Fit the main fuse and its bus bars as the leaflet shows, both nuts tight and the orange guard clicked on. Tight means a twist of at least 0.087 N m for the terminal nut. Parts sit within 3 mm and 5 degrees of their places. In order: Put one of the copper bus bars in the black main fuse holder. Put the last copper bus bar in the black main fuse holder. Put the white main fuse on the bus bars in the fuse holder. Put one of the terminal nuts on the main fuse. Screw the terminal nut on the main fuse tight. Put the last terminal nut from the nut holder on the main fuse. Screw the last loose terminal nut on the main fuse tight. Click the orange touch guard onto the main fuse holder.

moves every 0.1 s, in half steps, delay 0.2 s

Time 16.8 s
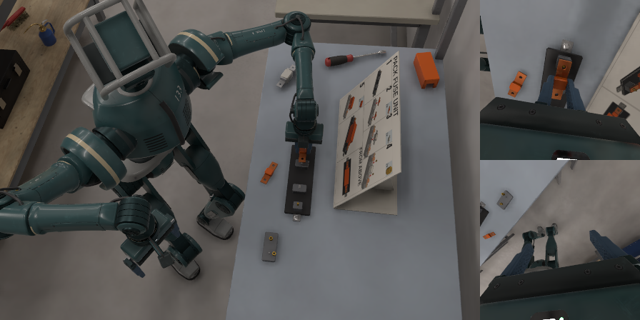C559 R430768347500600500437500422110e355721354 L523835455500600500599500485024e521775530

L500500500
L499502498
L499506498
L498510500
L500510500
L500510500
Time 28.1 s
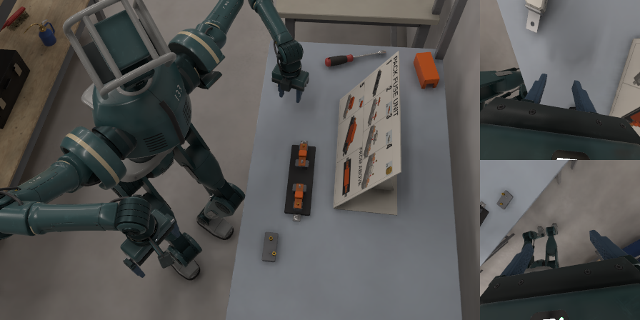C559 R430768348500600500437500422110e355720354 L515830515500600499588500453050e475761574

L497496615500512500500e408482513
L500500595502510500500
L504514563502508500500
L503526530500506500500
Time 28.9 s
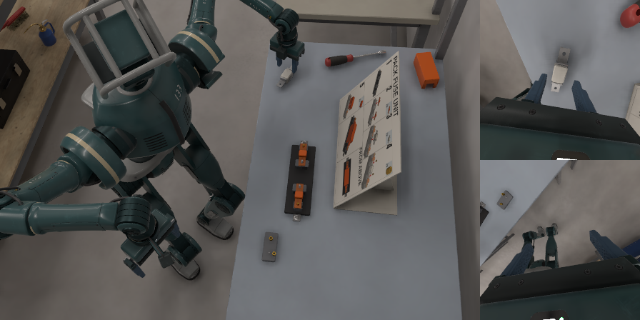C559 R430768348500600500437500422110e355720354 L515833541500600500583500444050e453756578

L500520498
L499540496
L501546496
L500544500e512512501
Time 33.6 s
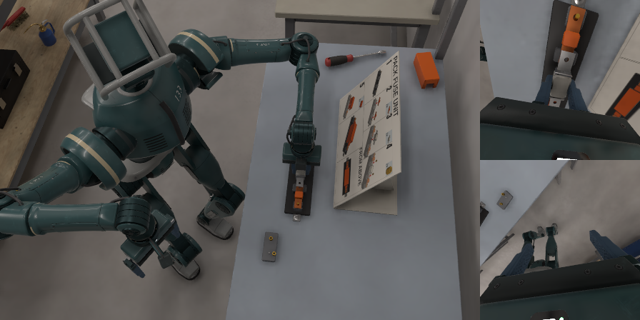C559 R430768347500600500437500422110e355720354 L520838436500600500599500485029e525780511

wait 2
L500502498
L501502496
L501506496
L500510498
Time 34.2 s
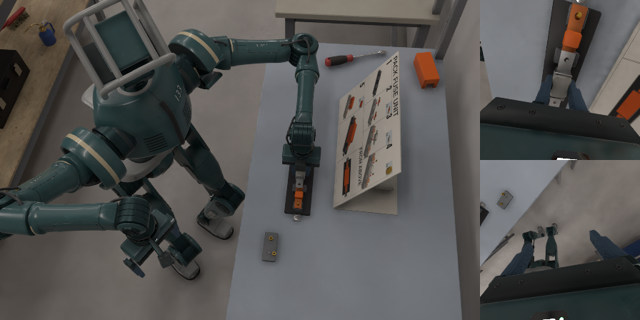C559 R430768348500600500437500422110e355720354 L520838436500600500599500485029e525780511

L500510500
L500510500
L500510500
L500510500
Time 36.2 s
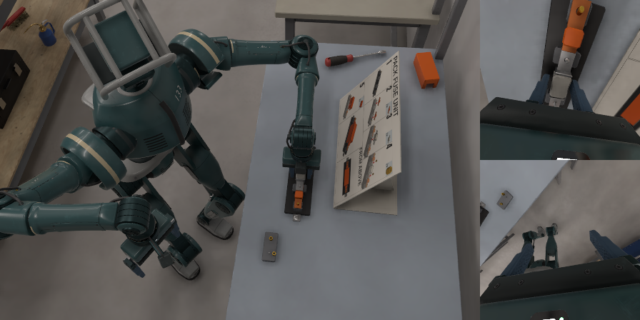C559 R430768347500600500437500422110e355720354 L520841436500600500599500485041e525781511

L489446477500468500500
L476450447500440500500
L462470417502426500500
L451488396502422500481
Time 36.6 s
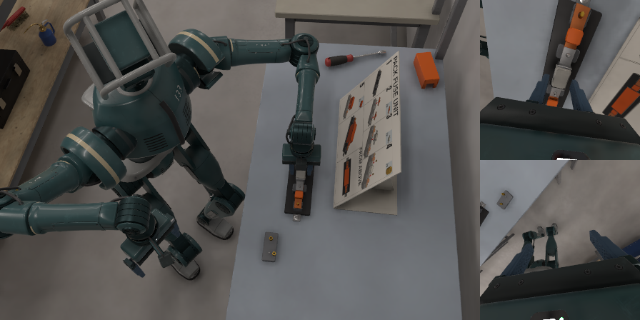C559 R430768348500600500437500422110e355720354 L518832432500600499600500502041e526778505

L445500388500420500500
L442500383499418498500
L444498384500420498500
L447498388500424500500
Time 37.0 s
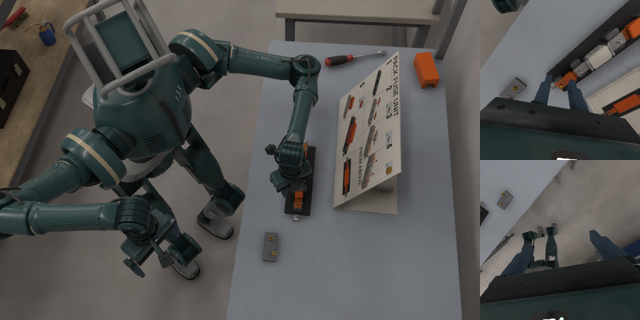C559 R430768348500600500437500422110e355720354 L506829406500600500576500565022e522780478

L454510407498426500500
L467526432498434500500
L482536465498450500500
L494536490498468500500
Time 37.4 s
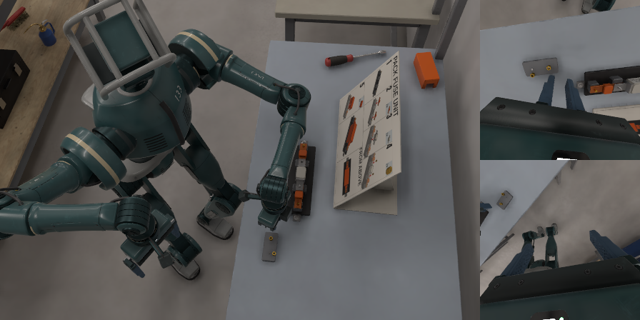C559 R430768347500600500437500422110e355720354 L496830387500600501536499593022e512781458

L500524498498484500500
hold
hold
L500500502500500500500
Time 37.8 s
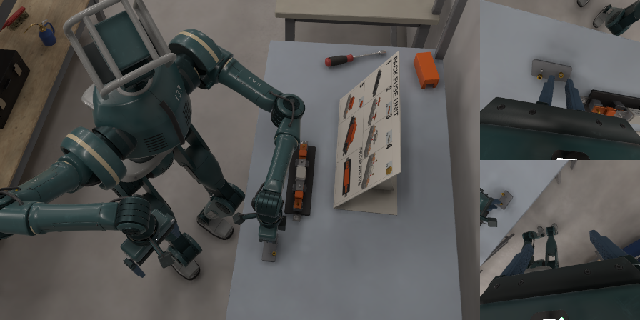C559 R430768348500600500437500422110e355720354 L495836384500600500516500599022e511784457

hold
L500502500
L502520500500498500500
L501538502
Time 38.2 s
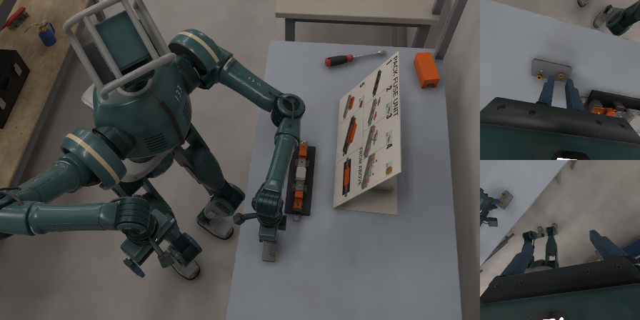C559 R430768348500600500437500422110e355720354 L495837384500600500516500599022e511784457

L501538502
L500528500
L498514500
L498504500
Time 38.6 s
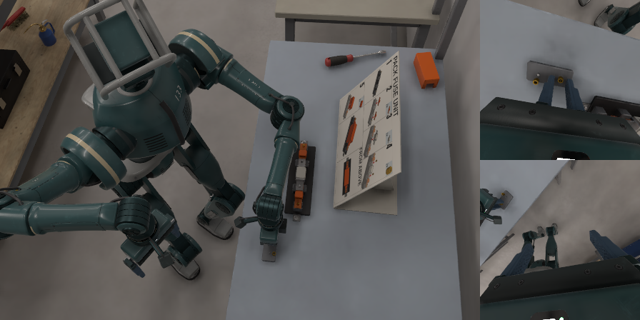C559 R430768347500600500437500422110e355720354 L495844384500600500515500599022e510788457

L500500500
hold
L502500500500500500478
hold
L501498502
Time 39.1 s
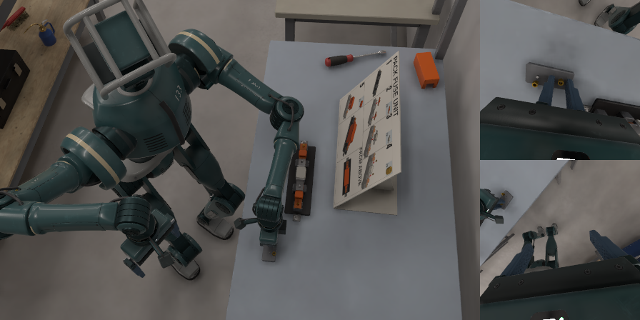C559 R430768347500600500437500422110e355720354 L495845384500600500515500599022e510788458

hold
hold
hold
hold
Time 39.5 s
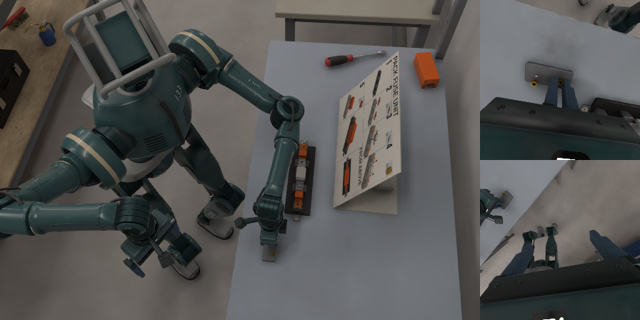C559 R430768347500600500437500422110e355720354 L495844384500600500515500599009e510788458

hold
L500474500500494500500
L501446504500484500500
L511432531500468500500
L523436565500454500500
L540456598500448500500
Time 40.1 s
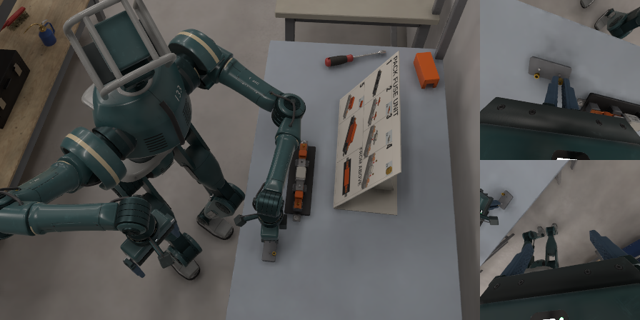C559 R430768347500600500437501422110e355720354 L496835387500600500502500600009e513784460

L551484623502450500500
L556498627502452500500
L557498623502452500500
L556498620501450502500
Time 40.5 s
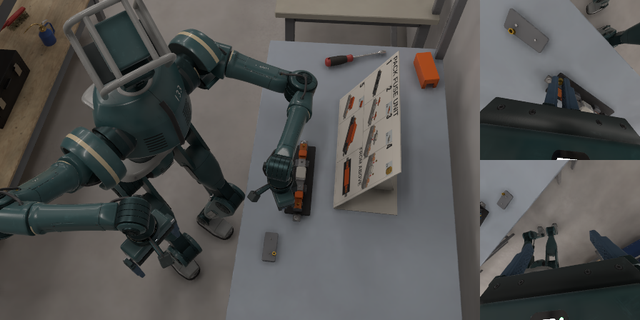C559 R430768348500600500437501422110e355721354 L506829411501600499464501593009e523783484

L552500617501452502500e506488623
L546502608502458500500
L538506591502462500500
L525520559502470500500
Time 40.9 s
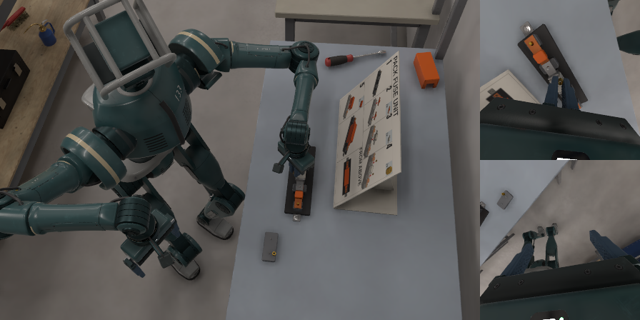C559 R430768348500600500437501422110e355721354 L518828437500600500434501575009e525781511

L512532528502480500500
L504522507500490500500
hold
L500500500
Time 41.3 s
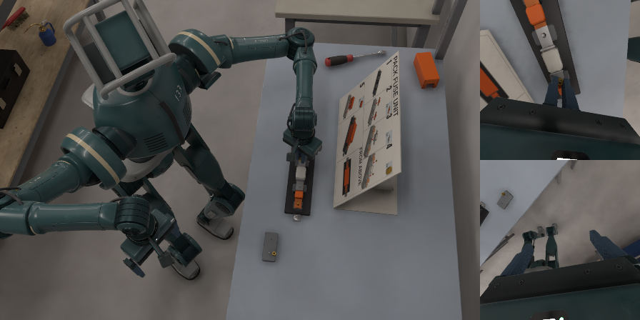C559 R430768347500600500437500422110e355721354 L521833445500600500422500563009e523782520

hold
L500502500
L502506507
L507510512
L505510512
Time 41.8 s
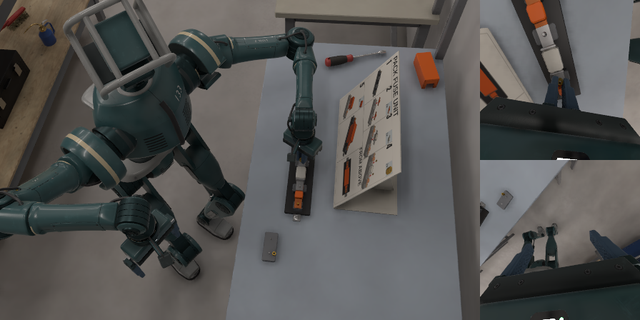C559 R430768347500600500437500422110e355720354 L521833445500600500422500563009e522782521

L502510507
hold
hold
hold
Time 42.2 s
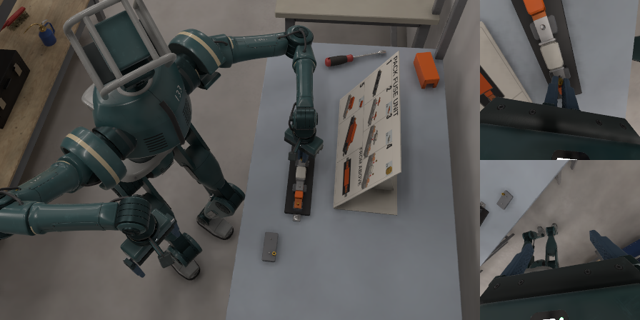C559 R430768347500600500437500422110e355720354 L522835447500600500422500563009e522783522

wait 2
L500500498
L500504498
L500508498
L498510500
L498508500
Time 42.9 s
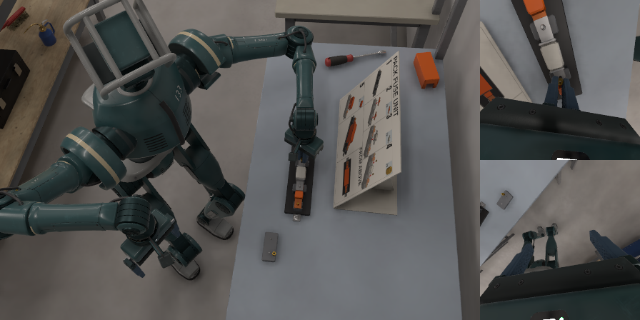C559 R430768347500600500437500422110e355720354 L522836447500600500422500563009e522783522

hold
hold
hold
L500502498500548500500
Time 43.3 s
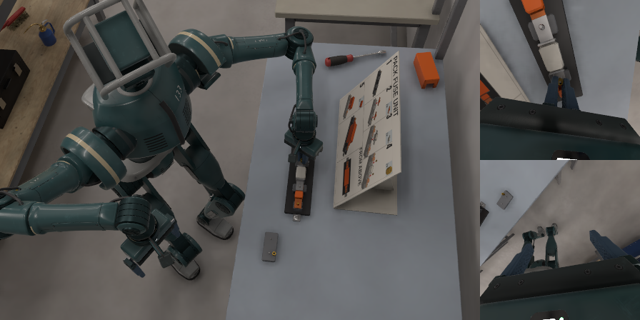C559 R430768348500600500437500422110e355720354 L522837447500600500422500563009e522784522

L500504498500596500500
L500504498500612500500
L500504498500616500500
L499504498500614500500
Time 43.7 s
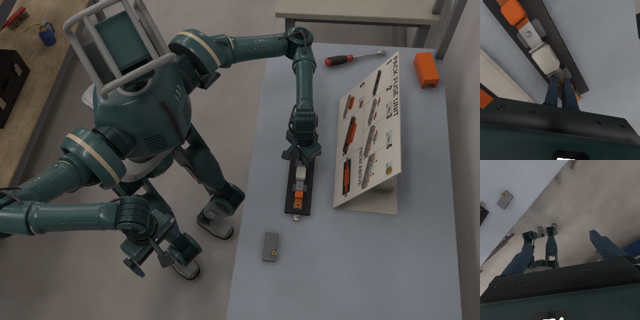C559 R430768348500600500437500422110e355720354 L522837447500600500459500591009e522783522

L499504498500614500500e502490499
L499504498500614500500
L499504498500614500500
L499504498501614502500
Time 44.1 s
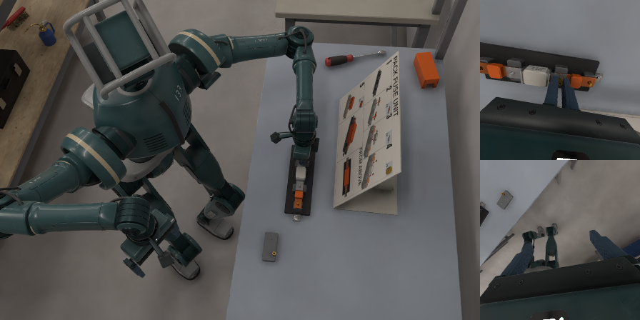C559 R430768348500600500437500422110e355721354 L522837447501600500543500590009e522782522

L497504497501614502500
L497504497500616500500
L497504497498616500500e501488502
L497504497500614502500
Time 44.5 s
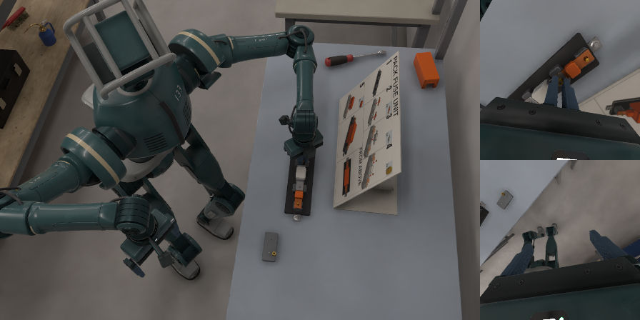C559 R430768348500600500437500422110e355721354 L522837446500600501597500525009e523781521

L496504499500614502500
L496504499500614502500
L498504500500614500500
L498504500500616500500
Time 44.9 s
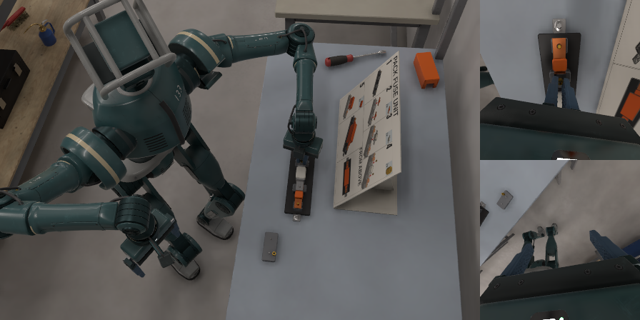C559 R430768348500600500437500422110e355720354 L522837446500600500581500442009e523779521

L498504500500616502500
L498504500500614502500
L500504502500616500500
L500504502500614500500e500490498
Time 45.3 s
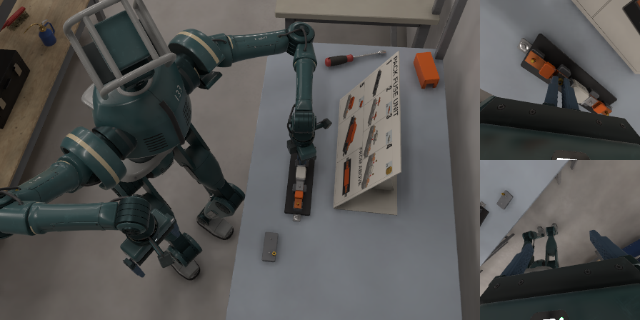C559 R430768348500600500437500422110e355720354 L522838447500600500508500400009e523779522

L500504500502614500500
L500504500502616500500
L500504500500608500500
L500504500500566502500
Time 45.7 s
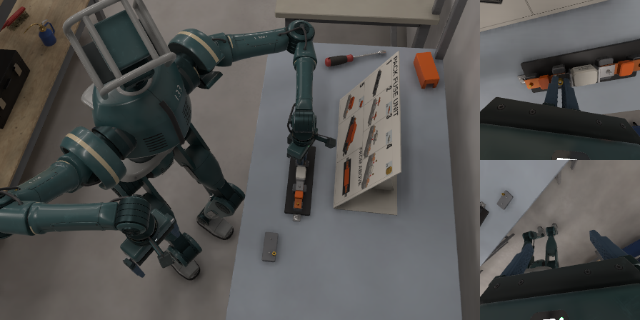C559 R430768348500600500437500422110e355720354 L522838447501600500429501430009e523777522

hold
L498504500500504500500
hold
L500500500
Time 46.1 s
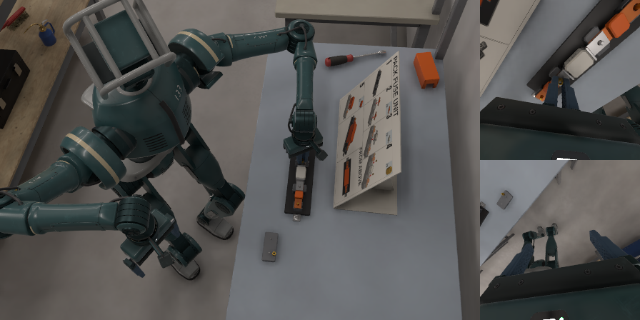C559 R430768348500600500437500422110e355720354 L522838447500600500407500463009e523777522

hold
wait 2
L500500500500500500514
L500500500500500500505
hold
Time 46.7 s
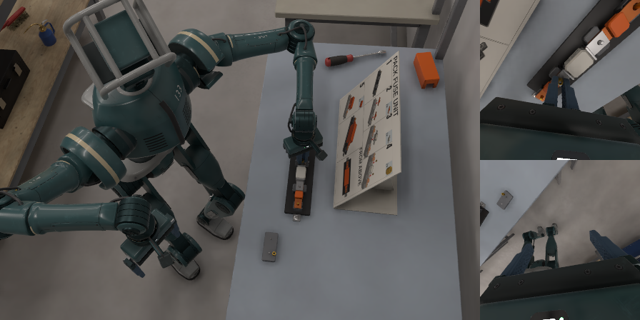C559 R430768347500600500437500422110e355720354 L522838447500600500407500464011e523777522

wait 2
L500492500
L498482500500496500500
L498484500500460500500
L500494500500416500500
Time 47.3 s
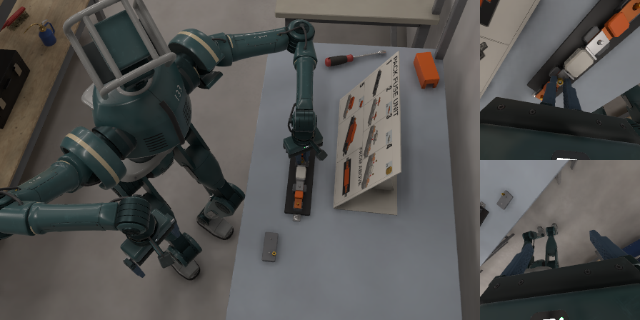C559 R430768347500600500437500422110e355720354 L522836447500600500407500463014e523776522

L502502500500394500500
L500502498500386500500
L499500498500384500500
L500500500500388500500e500500500
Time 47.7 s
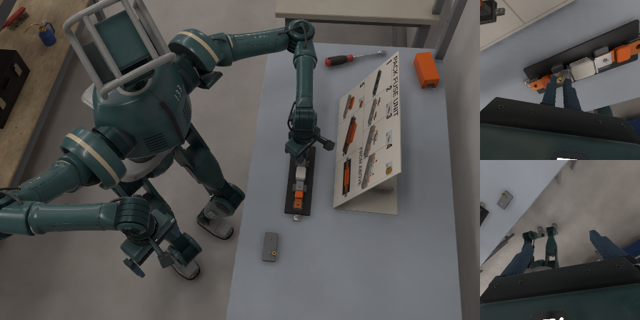C559 R430768348500600500437500422110e355720354 L522835447500600500457500410014e523777522

L500500502500388500500
L500500500500386500500
L500500500500386500500
L500500500500386500500
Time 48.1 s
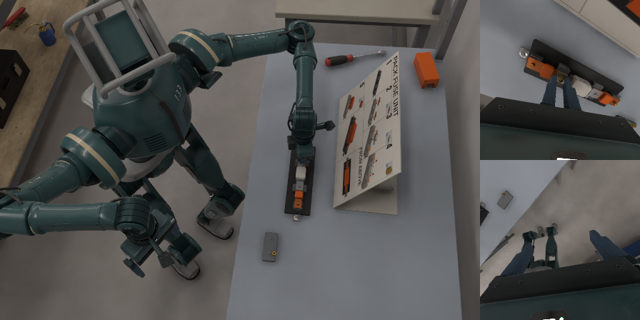C559 R430768348500600500437500422110e355720354 L522835447500600500541500409014e523778522

L500500500500386500500
L500500498500386500500e500500498
L500500498500386498500
L500500500500386498500
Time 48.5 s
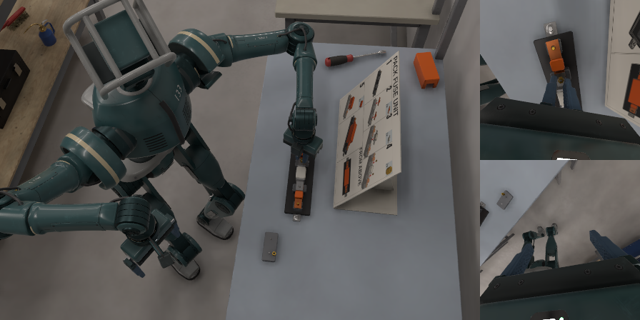C559 R430768348500600500437500422110e355720354 L522835447500600500593501462014e523779522

L500500500498386500500
L502502500498386500500
L502502500500386500500e500500500
L500500500500388500500
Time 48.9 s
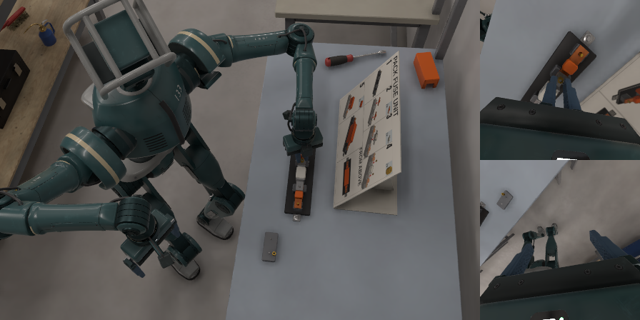C559 R430768347500600500437500422110e355720354 L522835447500600500588500548014e522781522

L500498500500386500500
L500498500500386500500
L500500498500386500500
L500500498500386500500
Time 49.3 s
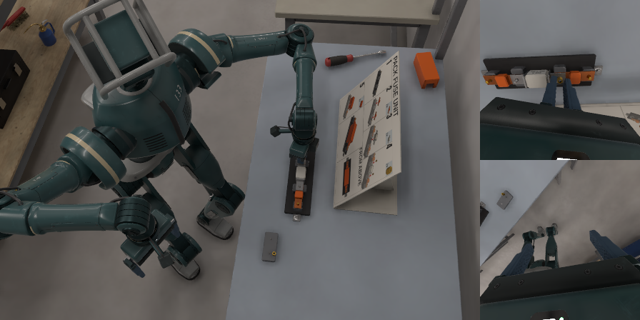C559 R430768347500600500437500422110e355720354 L522835447500600500521500598014e522781522

L500500500500386500500
L500502500500390500500e500500498
L500510500500426500500
L502518499500472500500
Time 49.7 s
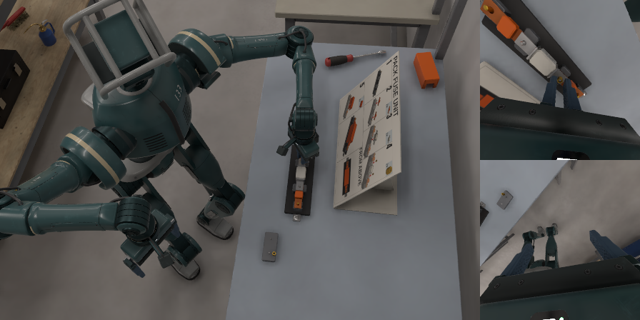C559 R430768347500600500437500422110e355720354 L522835446500600500438500579014e522783522

L502514500
L500504500500500500486
L500500502
hold
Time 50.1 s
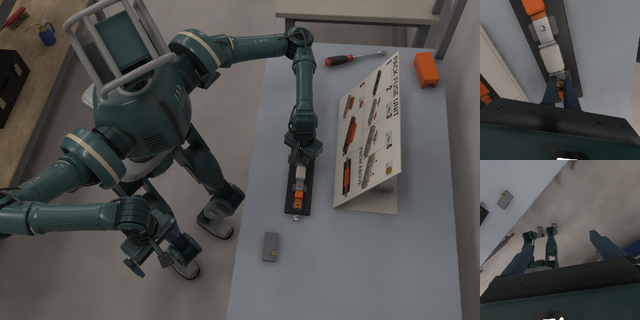C559 R430768347500600500437500422110e355720354 L522838446500600500422500563014e522783522

hold
L502500500500502500500
L502500500500538500500
L502500500500586500500
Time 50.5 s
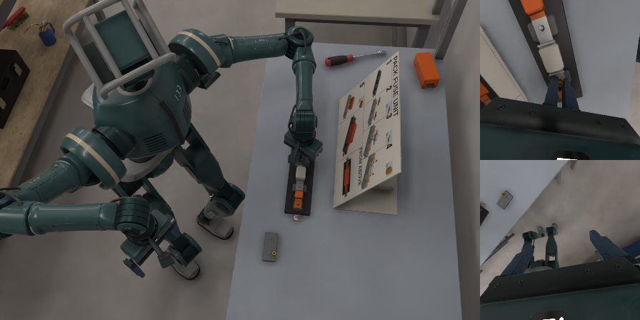C559 R430768347500600500437500422110e355720354 L522838446500600500422500563009e522783522

L502500500500608500500
L502500500500612500500
L502500500500612500500
L502502500500612498500
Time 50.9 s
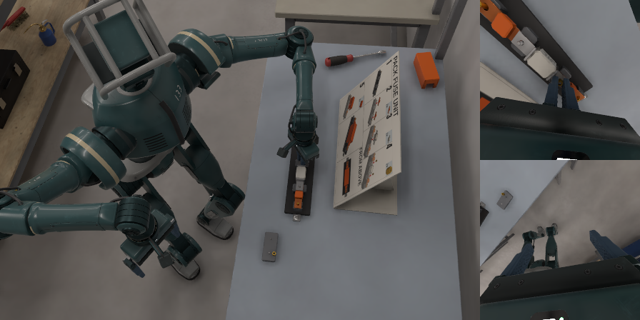C559 R430768347500600500437500422110e355720354 L522838447500600500476500597009e522783522

L502502500500612498500e502488499
L502502500500612500500
L502502500500614500500
L502502500500614500500
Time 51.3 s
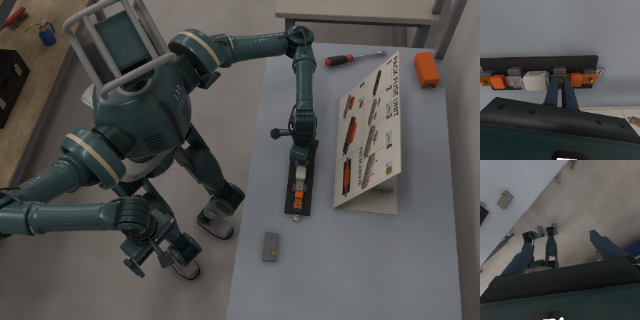C559 R430768348500600500437500422110e355720354 L522838447500600500558500581009e522781522

L500502500500612500500
L500502500500614500500
L500502500500614500500
L500502500500614500500e502488500
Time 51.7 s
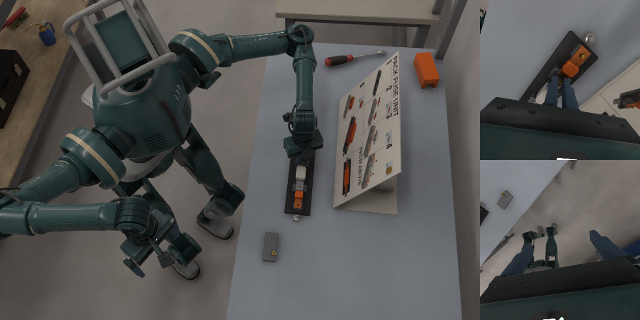C559 R430768347500600500437500422110e355720354 L522838447500600500600500507009e522780522

L500502500500612500500
L500502500502612500500
L500502500502614500500
L500502502500614500500
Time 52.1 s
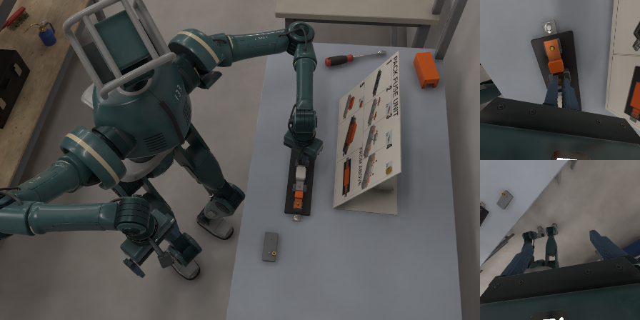C559 R430768347500600500437500422110e355720354 L522838447500600500570500429009e523778522

L500502502500612500500
L500502502502614500500
L500502502502616500500
L500502502502614500500
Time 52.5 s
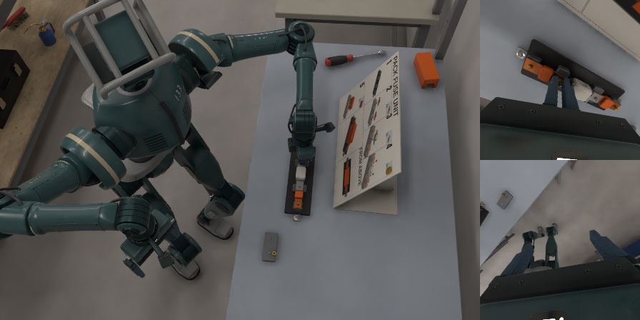C559 R430768347500600500437500422110e355720354 L522838447500600500490500400009e523778522

L500500502502612500500e502490500
L501500502500610500500
L501500502500574500500
L501500502502528500500
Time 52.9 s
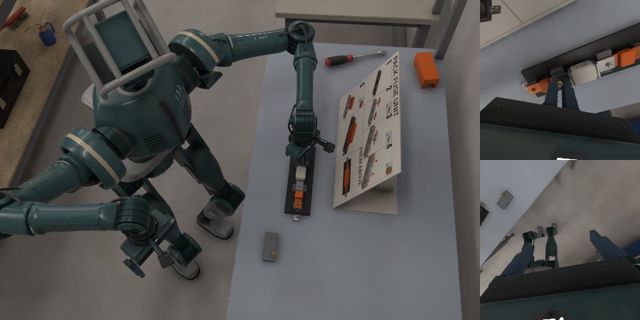C559 R430768347500600500437500422110e355720354 L522838446500600500417500444009e523777522

hold
hold
L501500502500500500515
L501500502500500500505
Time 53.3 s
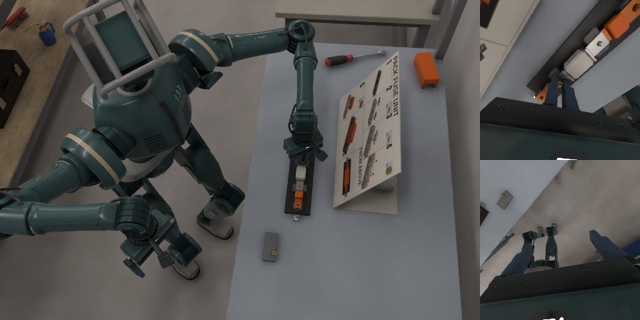C559 R430768347500600500437500422110e355720354 L522838446500600500407500464009e523777522

hold
L499490498
L498480500500496500500
L498484500500460500500
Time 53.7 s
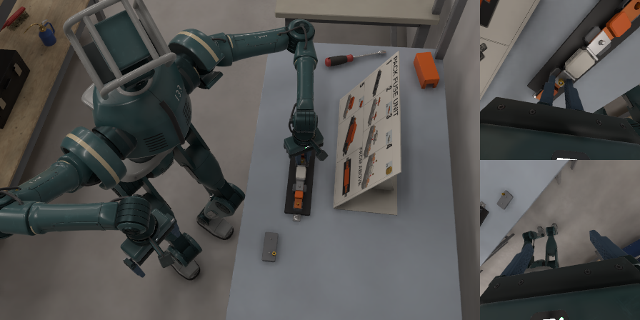C559 R430768348500600500437500422110e355720354 L522838447500600500407500464014e523776522

L498494500500414500500
L500500500500392500500
L500500498500388500500e501496496
L500500498500386500500
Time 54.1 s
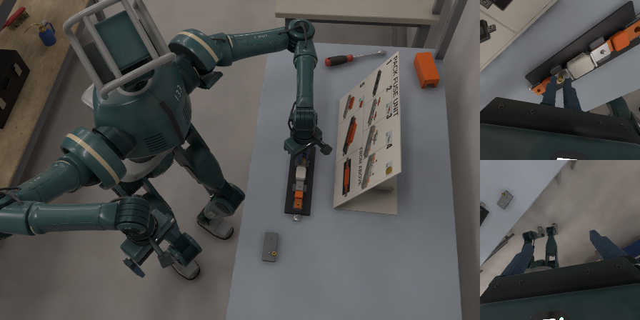C559 R430768347500600500437500422110e355720354 L522835447500600500430500428014e523777522

L500500500500386500500
L500502500500388500500
L500500500500386500500
L500500500500384500500
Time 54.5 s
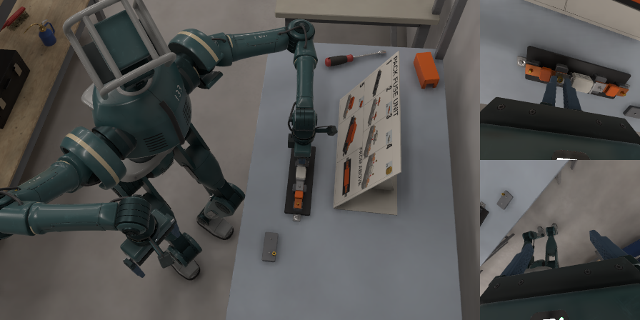C559 R430768347500600500437500422110e355720354 L522835447500600500509500400014e523777522

L500500500500386500500
L500500500500386500500
L500502500500388500500e500500500
L500502498500386500500
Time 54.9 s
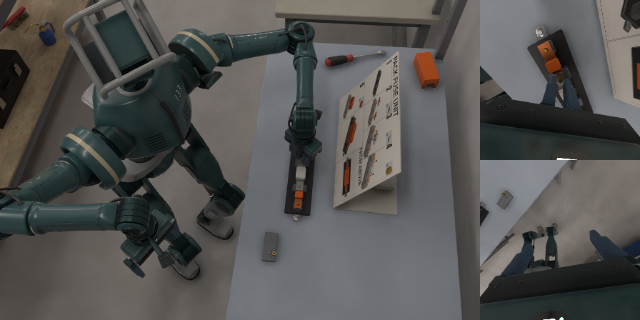C559 R430768347500600500437500422110e355720354 L522835447500600500588500453014e523778522

L500500498500386500500
L500500500500386500500
L500500500500386498500
L500500500500386498500
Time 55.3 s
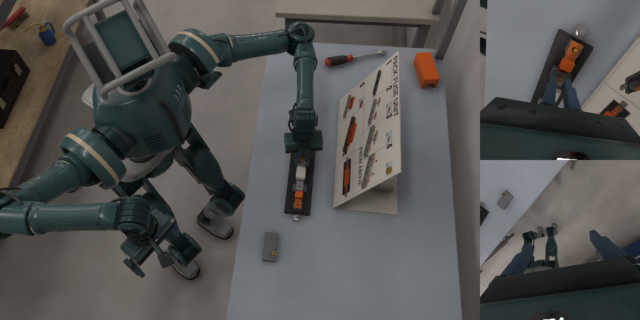C559 R430768347500600500437500422110e355720354 L522835447500600500596500527014e523779522

L500500500500388500500e500502502
L500500500500386500500
L500498500500386500500
L500500502500388500500
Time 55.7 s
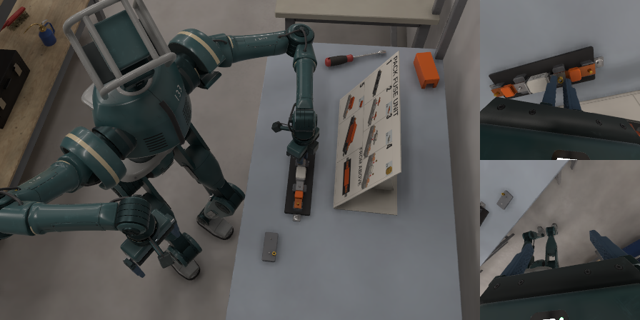C559 R430768347500600500437500422110e355720354 L522835447500600500541500591014e523780522

L500500502500386500500e500500502
L500500502500386500500
L500500500500388500500
L500510500500426500500
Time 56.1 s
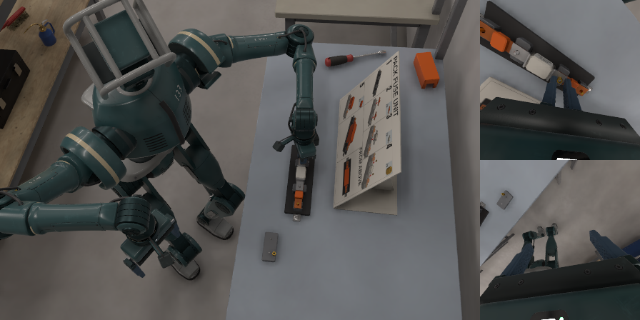C559 R430768348500600500437500422110e355720354 L522835447500600500457500590014e522781522

L500518500500470500500
L500516500
L500504498500500500486
hold
